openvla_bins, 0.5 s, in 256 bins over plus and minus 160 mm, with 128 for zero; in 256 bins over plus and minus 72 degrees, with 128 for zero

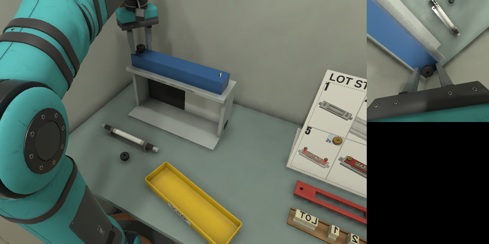R -133 -233 784, -2 71 70, -88 32 -35, 42. Camera 627, 2 -72 -69

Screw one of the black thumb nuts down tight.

128 128 128 128 128 128 72
